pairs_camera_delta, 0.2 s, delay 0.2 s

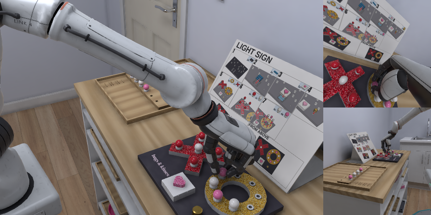R 163 160 812, -5 85 52, 99 -1 11, 11, tips 21 48 176, 33 80 177, 9 81 177, -15 61 79, -31 59 72. Base. Camera 639, 0 -84 -54

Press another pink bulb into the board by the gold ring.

position x=+1 y=-11 z=-7 rotation rx=+0.0 ry=+0.1 rz=-0.1 grip=+5 thumb thumb_x=+0 thumb_y=-3 thumb_z=+0 index index_x=+0 index_y=+3 index_z=+0 middle middle_x=+0 middle_y=+3 middle_z=+0 ring ring_x=+0 ring_y=+0 ring_z=+0 little little_x=+1 little_y=+0 little_z=+0 | base forward=+0 left=+0 turn_left=+0.0
